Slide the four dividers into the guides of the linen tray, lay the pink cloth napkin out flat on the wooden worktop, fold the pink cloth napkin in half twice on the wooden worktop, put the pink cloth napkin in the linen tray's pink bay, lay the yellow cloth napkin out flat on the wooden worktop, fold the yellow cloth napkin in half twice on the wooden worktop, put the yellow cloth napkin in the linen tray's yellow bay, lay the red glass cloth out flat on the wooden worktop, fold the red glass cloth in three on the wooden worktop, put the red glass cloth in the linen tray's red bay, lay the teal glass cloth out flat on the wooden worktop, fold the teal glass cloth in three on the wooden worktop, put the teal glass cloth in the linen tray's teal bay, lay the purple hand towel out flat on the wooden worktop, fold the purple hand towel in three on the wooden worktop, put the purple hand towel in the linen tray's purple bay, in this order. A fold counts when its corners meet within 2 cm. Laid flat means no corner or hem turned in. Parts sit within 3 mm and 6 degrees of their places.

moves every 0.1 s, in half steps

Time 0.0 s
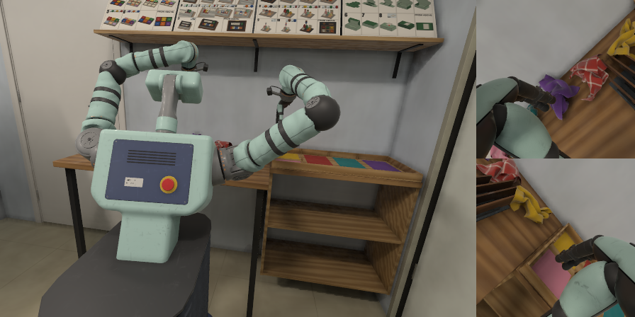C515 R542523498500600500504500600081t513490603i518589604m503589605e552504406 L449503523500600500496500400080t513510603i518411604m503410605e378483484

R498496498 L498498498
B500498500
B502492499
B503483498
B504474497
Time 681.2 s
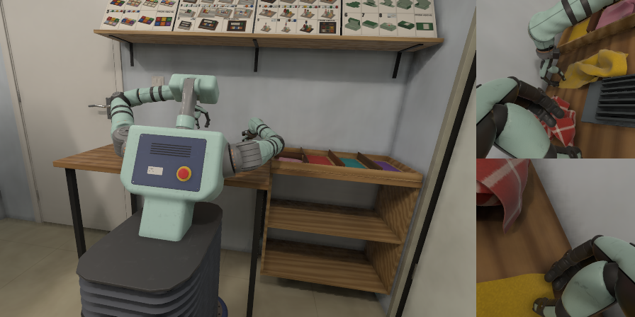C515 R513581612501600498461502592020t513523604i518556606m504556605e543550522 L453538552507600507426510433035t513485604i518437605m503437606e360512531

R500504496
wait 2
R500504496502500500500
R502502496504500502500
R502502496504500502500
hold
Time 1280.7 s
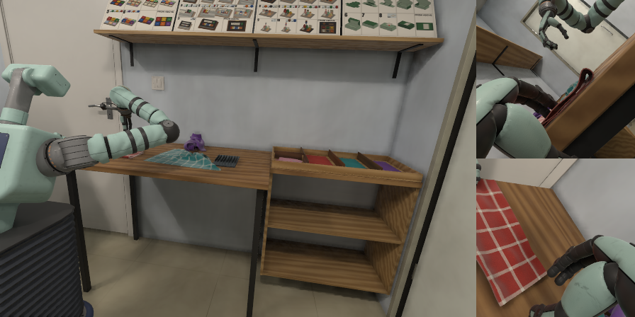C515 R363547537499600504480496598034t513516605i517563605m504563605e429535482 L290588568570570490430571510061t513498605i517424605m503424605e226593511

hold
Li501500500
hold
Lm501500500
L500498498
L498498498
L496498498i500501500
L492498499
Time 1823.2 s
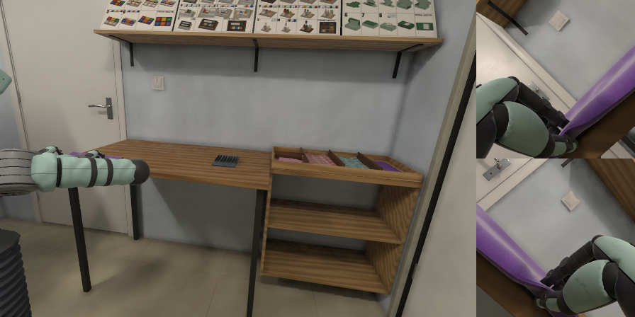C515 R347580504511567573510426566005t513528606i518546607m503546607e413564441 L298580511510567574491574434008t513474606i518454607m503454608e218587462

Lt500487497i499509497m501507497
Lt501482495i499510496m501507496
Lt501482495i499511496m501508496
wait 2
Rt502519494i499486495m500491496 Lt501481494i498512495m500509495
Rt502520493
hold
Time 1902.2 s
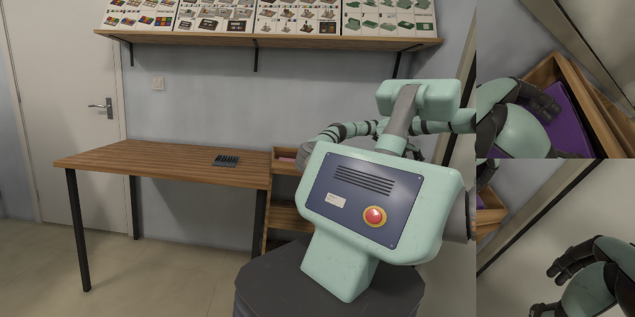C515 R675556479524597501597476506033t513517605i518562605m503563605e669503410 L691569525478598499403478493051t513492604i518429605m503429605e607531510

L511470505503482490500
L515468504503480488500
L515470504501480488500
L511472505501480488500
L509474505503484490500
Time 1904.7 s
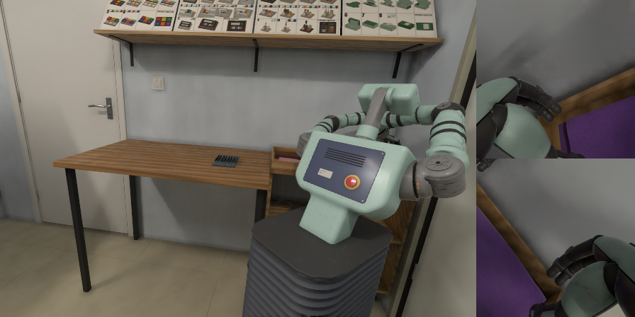C515 R689556532524597501597476505033t513517605i518562605m503563605e683503462 L711560580492600498404492473051t513492604i518429605m503429605e620526563

hold
hold
hold
hold
hold
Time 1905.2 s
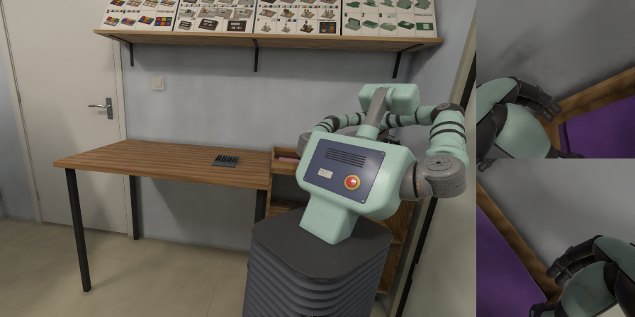C515 R689556532524597501597476505033t513517605i518562605m503563605e682503462 L711560580492600498404492473051t513492604i518429605m503429605e620527563

hold
hold
L494504501500500502500t500501500i500499500
L488512501499500506500t500502500i500498500m500498500
L482516504497500508500
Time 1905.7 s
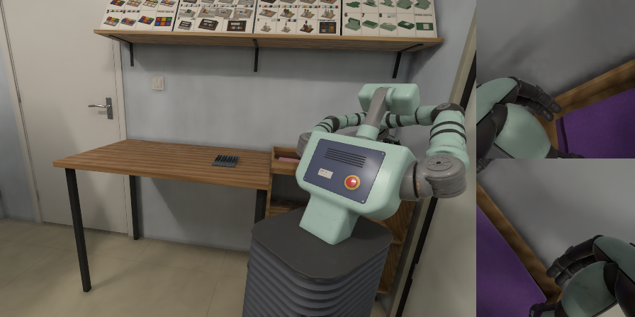C515 R689557532524597501597476505033t513517605i518562605m503563605e682503462 L710562581489599497404488473053t513493604i518428605m503428605e620527563

L481518506497498510500t500502500i500498500m500498500
L483520508497498512500
L485520508497500512500t500502500m500499500
L487520506497500508500m500499500
L490518503499500506500t500501500
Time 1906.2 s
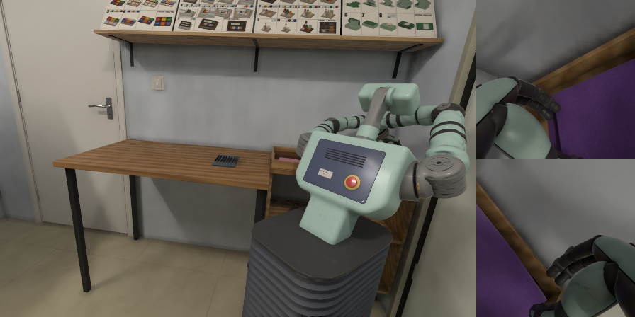C515 R689556532524597501597476505033t513517605i518562605m503563605e682503462 L705569584479598494406479472056t512495604i518426605m503426605e621530563

L492516499
L494514497
L496514497
L498512498
L500510498
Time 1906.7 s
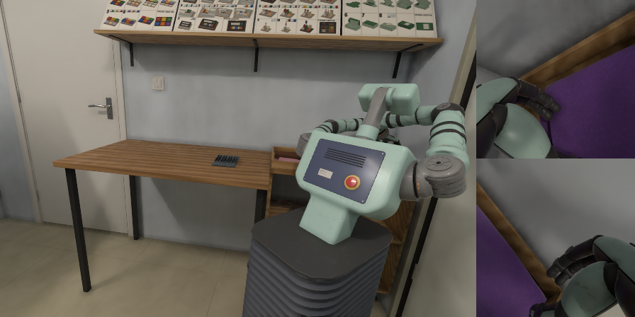C515 R689556532524597501597476505033t513517605i518562605m503563605e682503462 L705574584479597494406478473057t512496604i518426605m503426605e620532564

L500508496
hold
hold
hold
Li500499500
hold
L498498496
hold
hold
hold
L498498496
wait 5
L498498496i501499500
hold
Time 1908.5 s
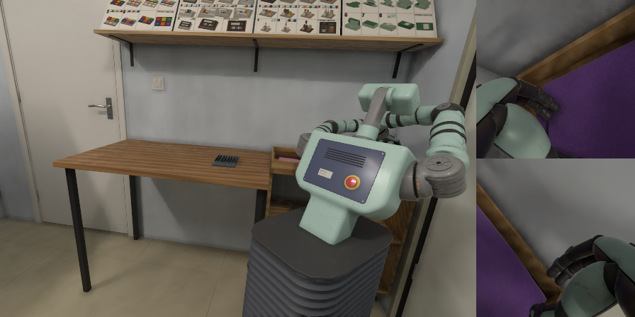C515 R689556532524597501597476505033t513517605i518562605m503563605e682503462 L705575584479598494406478473057t512496604i518426605m503426605e620533564

L496498497
L494498497
L494496497
L494498497
L492498497
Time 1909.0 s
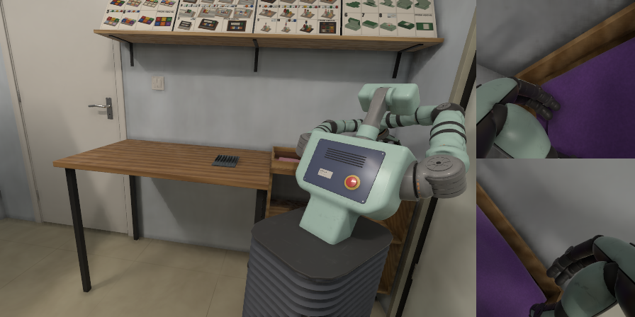C515 R689556532524597501597476505033t513517605i518562605m503563605e682503462 L704575584479598494406478473058t512496604i518424605m503426605e619533565

L492498499i499502500
L492498499
L492496497
L494498497
L494498497i500502500
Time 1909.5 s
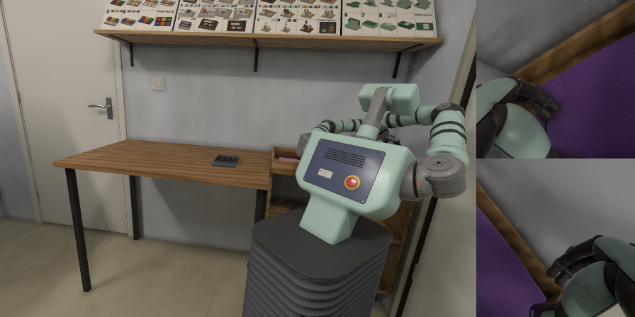C515 R689556532524597501597476505033t513517605i518562605m503563605e682503462 L702575584479598494406478473058t512496604i518425605m503426605e617533566

L494498497i500502501
L494496497
L492496497
L492498499
L494498499i499502500
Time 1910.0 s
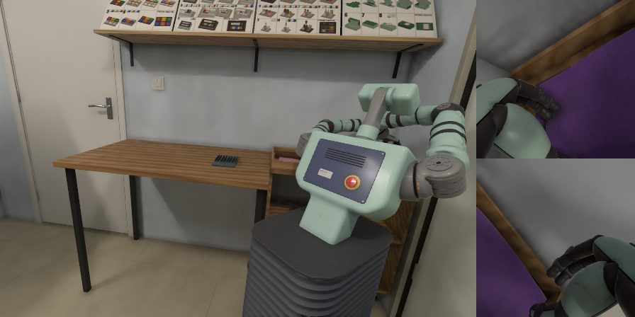C515 R689556532524597501597476505033t513517605i518562605m503563605e682503462 L701575584479598494406478473057t512496604i518426606m503426605e615533567

L496498497
L496498497
Li500502499
hold
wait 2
L498492496
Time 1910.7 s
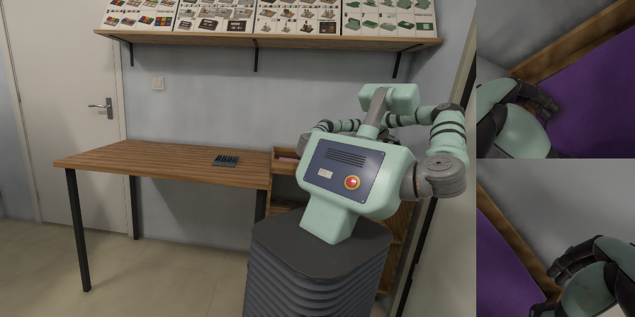C515 R689556532524597501597476505033t513517605i518562605m503563605e682503462 L700575584479598494406478473057t512496604i517427605m503426605e615533568

L500488496
L500484496i500500501
L498482496
L500480496i500499500
L502478496
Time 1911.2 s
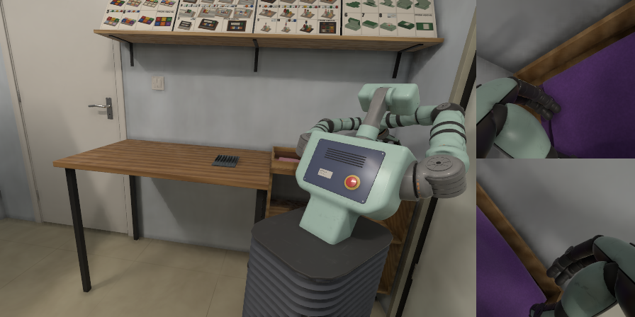C515 R689556532524597501597476505033t513517605i518562605m503563605e682503462 L700572584479598494406478473057t512496604i517427606m503426605e615531567

L505478493502498498500
L511478493501496494500
L515476490503496494500
L517474490503496494500
L519472488503498492500
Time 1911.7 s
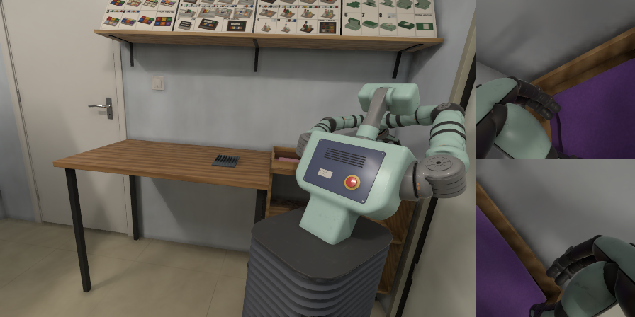C515 R689556532524597501597476505033t513517605i518562605m503563605e682503462 L704566583483598495406482469057t512496604i517426605m503426605e617529565

L518472486503498492500
L518474486503496492500
L518476486503496492500
L515478488503498494500
L511482491501498494500
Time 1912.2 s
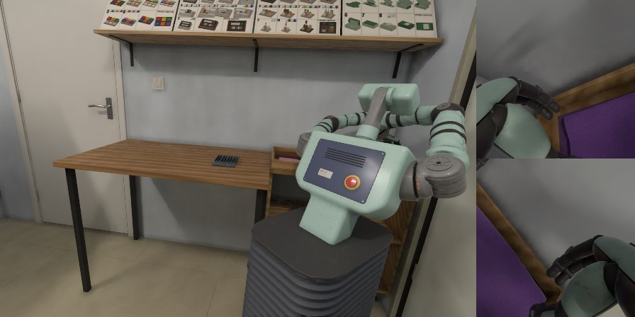C515 R689556532524597501597476505033t513517605i518562605m503563605e682503462 L710560580490599497406490467057t512496604i517426605m503426605e620527563

L505488493
hold
hold
hold
B498498500
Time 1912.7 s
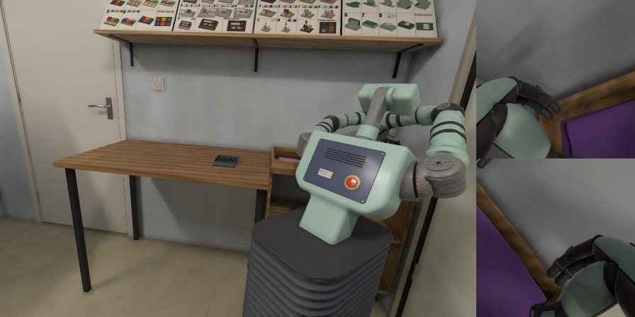C515 R689557532524597501597476505033t513517605i518562605m503563605e682503462 L711559580492600497406491466057t512496604i517426605m503426605e620527563

B490492500
L499494492502500500500 B480483501
L496488486 B471474501
B464468501
B458463501
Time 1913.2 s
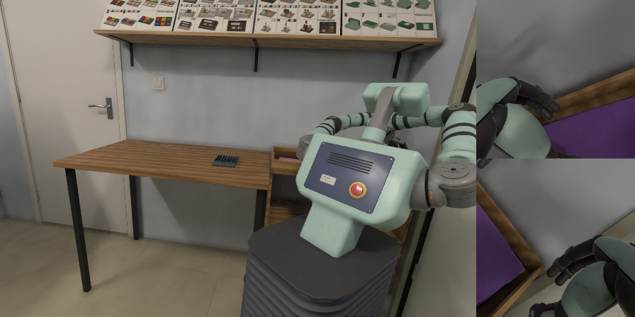C515 R685556516524597501597476505033t513517605i518562605m503563605e679502446 L707559564492600498406492466057t512496604i517426605m503426605e616526547

B455461501
B455461501
B458463500
B462467500
B469473501
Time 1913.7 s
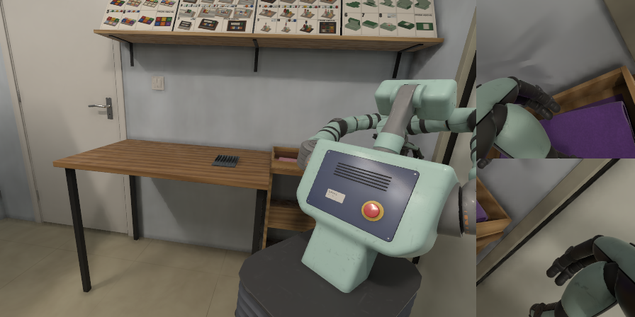C515 R678556485524597501597476505033t513517605i518562605m503563605e672503416 L700559534492600498406492466057t512496604i517426605m503426605e609527517

B478480501
B488489500
hold
hold
hold
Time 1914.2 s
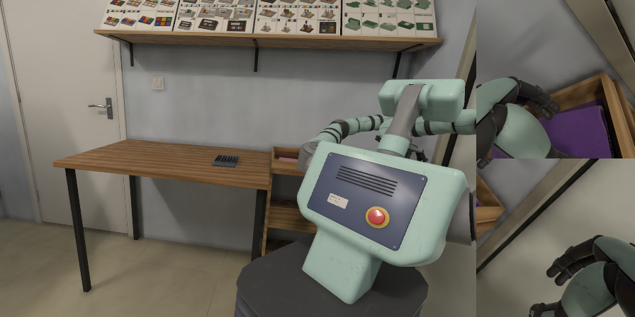C515 R677557478524597501597476505033t513517605i518562605m503563605e671504408 L699560527492600497406491466057t512496604i517426605m503426605e608527508

hold
hold
hold
hold
hold
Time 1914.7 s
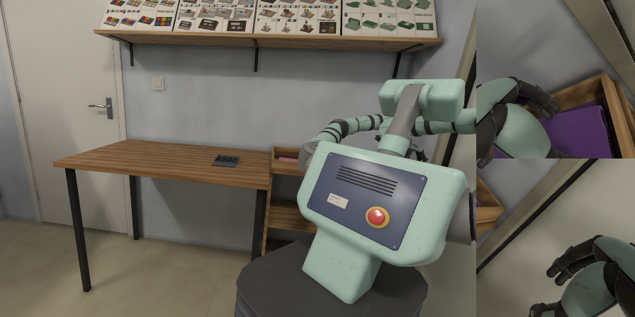C515 R677557478524597501597476505033t513517605i518562605m503563605e671503408 L698559526492600498406492466057t512496604i517426605m503426605e608527509

hold
hold
L496496497500494500500t500501500i500499500m500499500
L492498497500486500500t500502500i500497500m500498500
L489498495498478502500t500503500m500497500
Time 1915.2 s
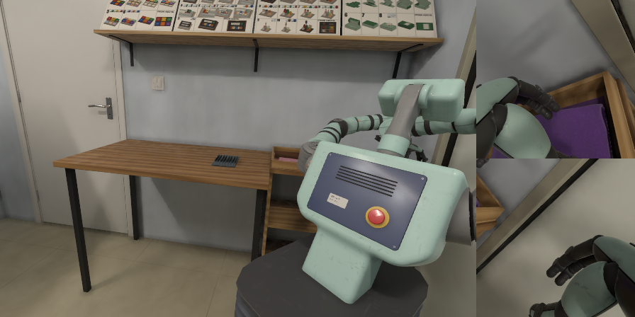C515 R677556478524597501597476505033t513517605i518562605m503563605e671503408 L697560526492600497409491459059t512497604i517424605m503425605e607526509

L487498495498472502500m500498500
L485498496498470502500t500503500i500497500m500497500
L483500496498470502500
L484498498498470502500t500504500i500496500m500496500
L486498498498470502500t500502500i500498500m500498500
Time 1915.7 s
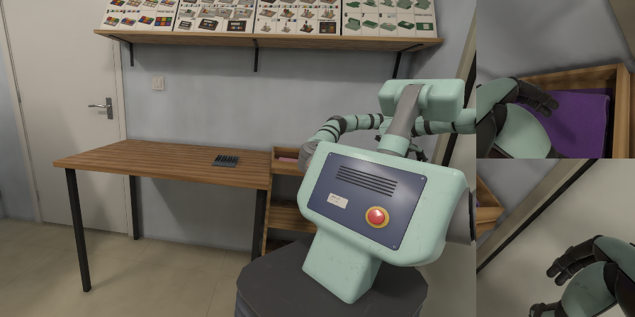C515 R677556478524597501597476505033t513517605i518562605m503563605e671503408 L694560526492599492425489435068t512501604i517420605m503420605e605523509

L485500496498470502500t500504500i500496500m500496500
L485500496498470502500i500498500
L485498496498470502500t500504500i500496500m500496500
L485498496498470502500i500498500
L485500496498470502500t500503500i500497500m500496500
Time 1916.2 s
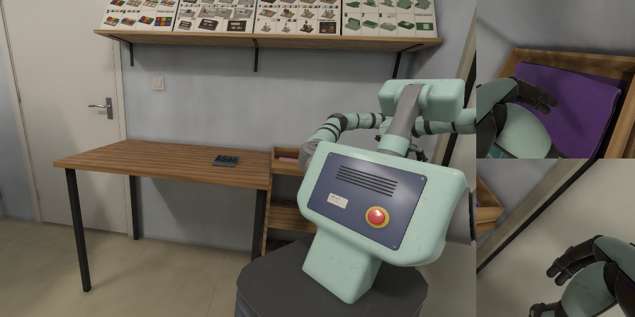C515 R677556478524597501597476505033t513517605i518562605m503563605e671503408 L690561526493599488445486418078t512506604i518415605m503416605e605520508

L485500496498470502500
L485498496498470504500t501503499i500497499m500496500
L485498496498472504500m500498500
L487498495498478502500t500503499i500498499m500498500
L490498497498484500500
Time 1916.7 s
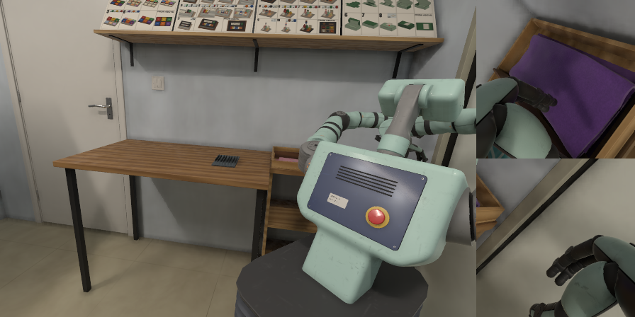C515 R677556478524597501597476505033t513517605i518562605m503563605e671503408 L687562526495599484470483406080t513510603i517415605m503411605e606518507

L494496499500490500500t500501500
hold
hold
hold
hold
R500494496t500497500i500503500m500502500 L497492492502504500500
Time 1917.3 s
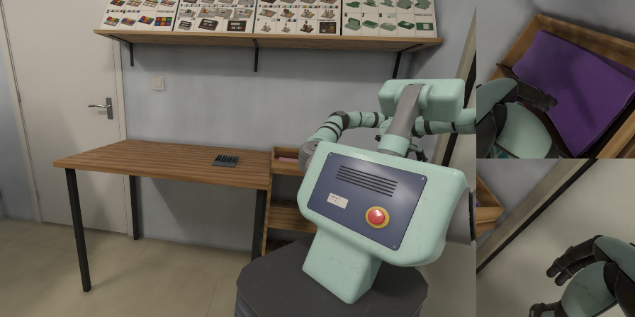C515 R677556478524597501597476505033t513517605i518562605m503563605e671503408 L686562526495599484473483405080t513511603i517415605m503411605e606518506

R500490496 L497486490504508500500e498492498
R500486496t500492500i500508500m500507500 L495478489506512497500
R502484496t500498500i500502500m500502500 L492472485507514495500
R500482498t500494500i500506500m500506500 L492472485508516497500
R500480498t500498500i500501500m500502500 L494472487508516497500
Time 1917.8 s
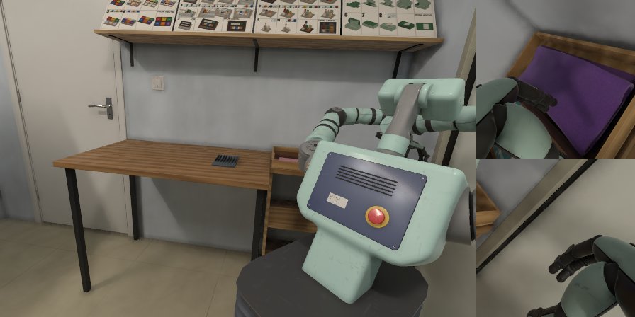C515 R677553478524597501597476505047t513510605i518569605m503569605e670502408 L685556523496600491460490409080t513511603i517415605m503411605e601514507

R500480496t500493500i500507500m500507500 L494472487508514497500
R500480496t500498500i500502500m500502500 L492472485508514497500
R498482496t500493500i500506500m500506500 L492472485508516497500
R498482498t500497500i500502500m500503500 L492472487508516497500
R500484498t500492500i500507500m500508500 L495476489508512497500
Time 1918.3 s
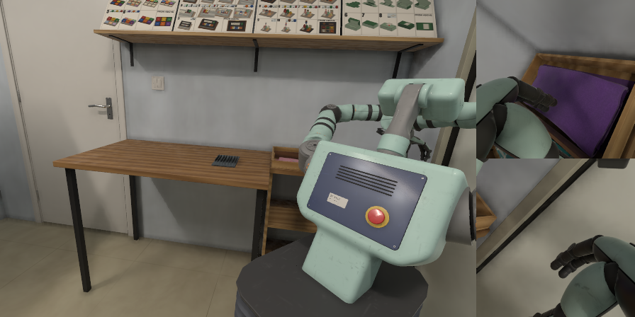C515 R677549478524597501597476505059t512503605i518575605m503576605e669500407 L683549521498600499447498415080t513511603i517415605m503411605e596512509

R500488496t500489499i499511500m500511500 L497482490504508498500
R500492496t500487498i500513499m500513500
L500494496500502500500
Ri500503499
hold
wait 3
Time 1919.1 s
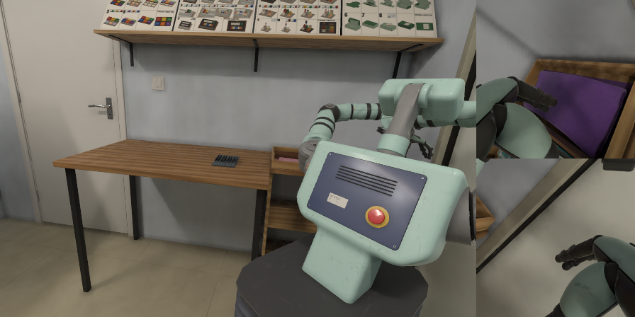C515 R677548478524597501597476505081t512489603i518589604m503589605e669499406 L683548520499600500445500417080t513511603i517415605m503411605e595511509

L500496498
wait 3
B496498500
B485494500
B473488501
B462483502
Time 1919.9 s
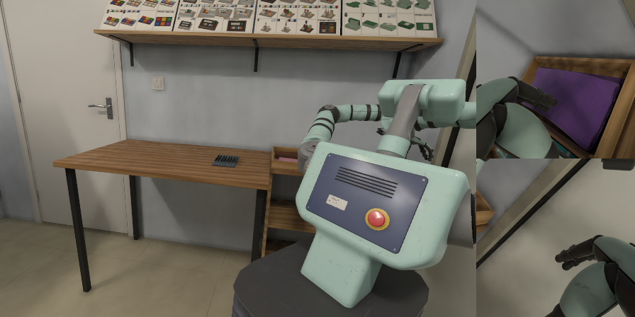C515 R674549473524597500597476506081t512489603i518589604m503589605e666499400 L680549515499600500445499417080t513511603i517415605m503411605e592511503

B453479502
B447477502
B446476502
B447477502
B452479502
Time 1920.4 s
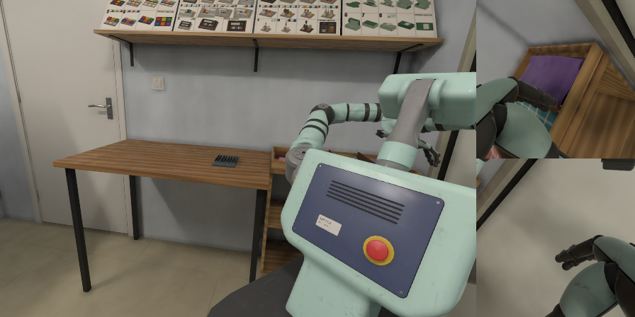C515 R658548446524597501597476506081t512489603i518589604m503589605e651499375 L663548488499600500445500416080t513511603i517415605m503411605e576511477

B460482501
B470486501
B482492501
hold
hold
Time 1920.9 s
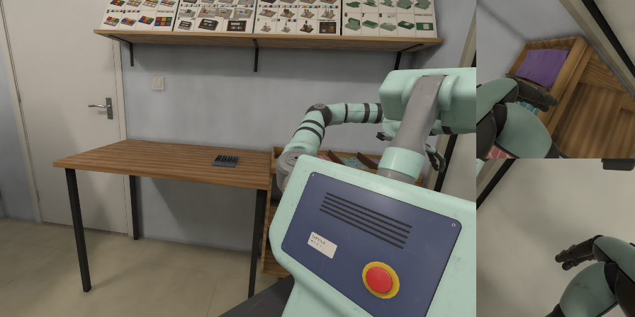C515 R650548432524597502597476507081t512489603i518589604m503589605e644500362 L656548475499600500446500416080t513511603i517415605m503411605e569511463

hold
hold
hold
hold
hold
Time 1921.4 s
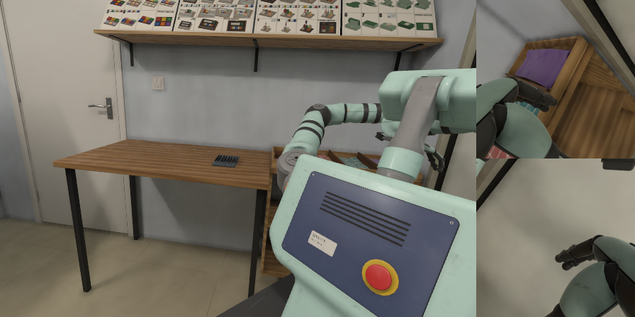C515 R650547433524597501597476507081t512489603i518589604m503589605e643499362 L656548475499600500446500416080t513511603i517415605m503411605e568511464

hold
hold
hold
hold
hold
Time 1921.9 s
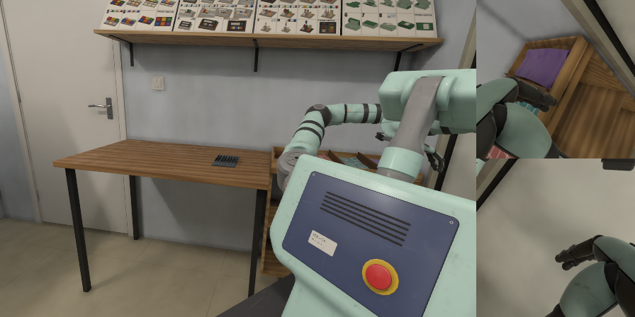C515 R650548433524597501597476507081t512489603i518589604m503589605e643499362 L656548476499600500446500416080t513511603i517415605m503411605e568511464

hold
hold
hold
hold
hold
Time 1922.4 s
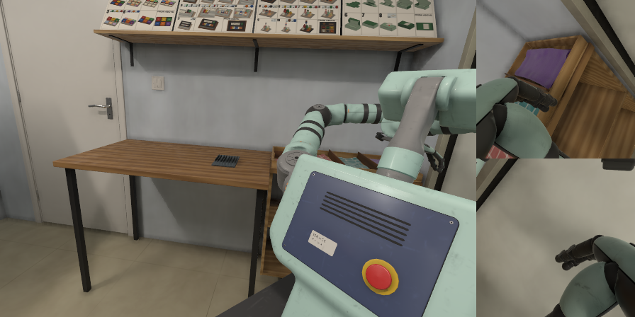C515 R650548433524597501597476507081t512489603i518589604m503589605e643499362 L656548476499600500446500416080t513511603i517415605m503411605e568511464

hold
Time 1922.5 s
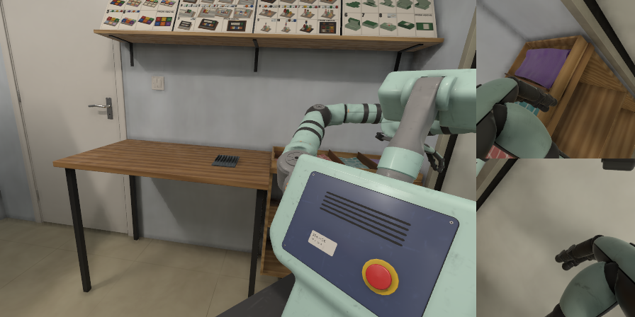C515 R650548433524597501597476507081t512489603i518589604m503589605e643499362 L656548476499600500446500416080t513511603i517415605m503411605e568511464

hold
hold
hold
hold
hold
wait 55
done
